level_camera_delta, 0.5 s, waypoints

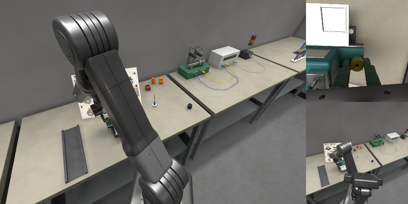R -265 610 514, -1 100 0, -82 0 -58, 25. Base. Camera 736, 0 68 73, 100 0 0

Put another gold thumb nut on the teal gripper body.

R501502499500625501475 B500500500
